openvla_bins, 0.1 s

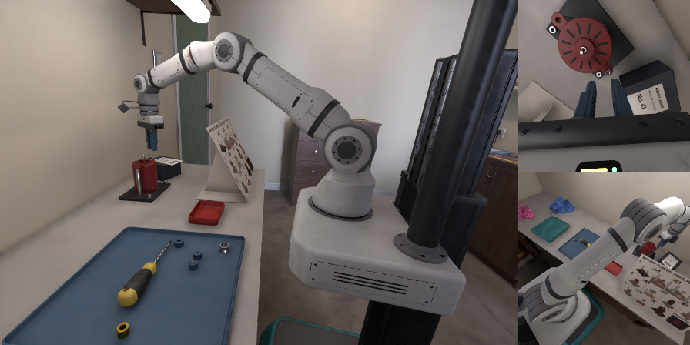R -406 -98 917, -5 95 31, -76 -24 61, 20. Base. Camera 1164, 6 -95 -31

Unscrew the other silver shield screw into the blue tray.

127 131 129 128 128 128 46 128 128 128
